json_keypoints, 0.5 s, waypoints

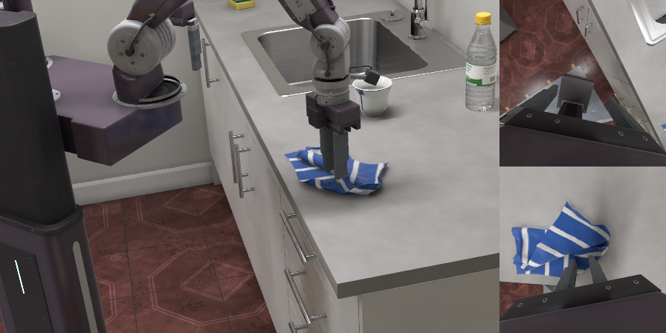R 165 -539 42, 0 0 -100, -45 -89 0, 28. L 343 -24 128, 0 0 -100, 0 -100 0, 110. Camera -1067 -1239 787, 72 53 -46, 55 -83 -9
{"right": {"points": [164.6, -538.9, 161.8, 175.5, -517.3, 41.8, 153.7, -560.1, 41.8]}, "left": {"points": [343.3, -23.8, 247.9, 343.1, -88.5, 127.8, 343.1, 41.5, 128.1]}}

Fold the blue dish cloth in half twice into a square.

{"right": {"points": [167.6, -534.5, 134.3, 177.6, -513.4, 14.1, 156.2, -556.5, 14.4]}, "left": {"points": [343.2, -23.5, 247.9, 343.0, -88.4, 127.9, 343.0, 41.6, 128.0]}}
